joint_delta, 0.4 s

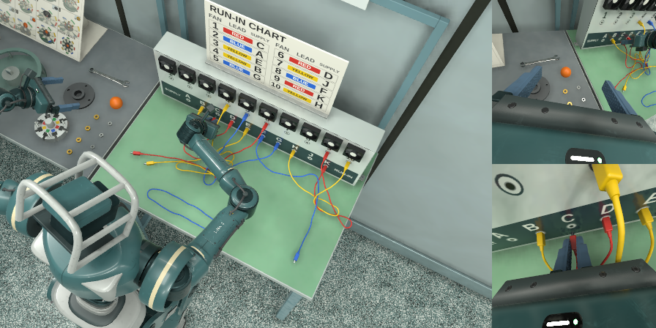R joints 79 13 -89 80 -144 72 75, 632 -9 58, 71 0 -71, 0 -100 0, 11. L joints 79 111 -75 120 -60 38 -28, 415 413 211, 75 -39 -53, -46 -89 0, 110. Torso joints 359. Base. Camera -130 -476 1593, 39 16 -90, 47 -88 4

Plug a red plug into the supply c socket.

R502496502486505493490489 B500500500
